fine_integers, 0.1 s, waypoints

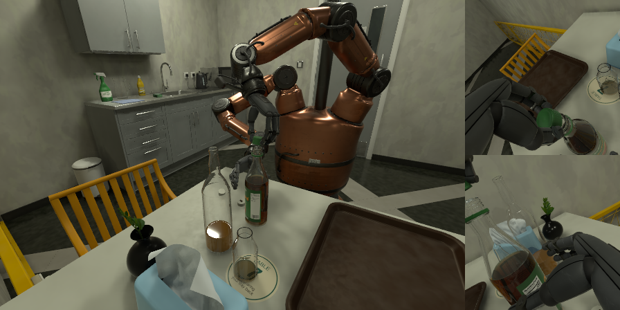R 567 -30 121, 60 76 -26, 79 -62 0, 81, tips 13 -10 103, 18 89 104, 3 90 105, -11 90 102. L 589 2 256, 21 -7 -98, -18 -98 3, 25, tips 13 -18 104, 17 -55 105, 4 -57 105, -10 -49 102. Camera 1037 244 426, -75 -54 -39, -58 82 -3
56736,-3016,12144,-19244,-9399,-14788,8060,1256,-1030,10331,1774,8901,10427,332,8964,10528,-1054,8992,10217,58880,200,25566,30632,-2675,3352,2497,1262,-1839,10450,1726,-5493,10541,367,-5700,10525,-1036,-4908,10223

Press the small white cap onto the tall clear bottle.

58934,-254,11144,-19298,-9389,-14778,8060,1252,-1025,10333,1776,8897,10428,329,8961,10529,-1056,8988,10219,59159,134,24766,30669,-2802,3108,1010,1368,-3044,10182,1742,-4816,10427,335,-5175,10347,-1038,-4901,10225
